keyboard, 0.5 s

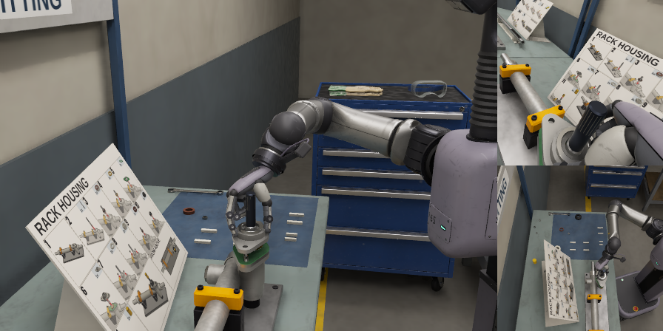R -1 402 854, 11 89 -44, -97 0 -24, 30, tips 14 10 105, 13 66 105, 5 38 53, -8 36 46. Base. Camera 572, 0 31 95, 100 1 0

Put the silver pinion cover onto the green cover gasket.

> f7 x15
